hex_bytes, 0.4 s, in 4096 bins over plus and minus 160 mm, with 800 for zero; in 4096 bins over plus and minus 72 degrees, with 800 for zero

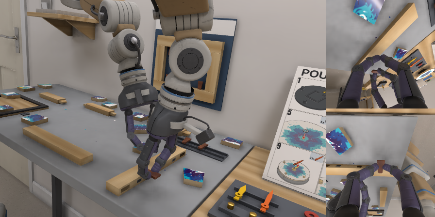R 5 259 444, -17 98 12, -59 0 -81, 7, tips 0 -12 145, 0 12 146. L -2 248 530, 34 91 -25, 94 -30 19, 0, tips 0 7 147, 0 -8 147. Base. Camera 1125, 3 28 96, 99 -10 0

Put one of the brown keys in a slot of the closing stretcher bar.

82C7F39387FF80A7E8FFF80080080080080080087779F9117F18047EDFFF8006A47128009E868C800800800
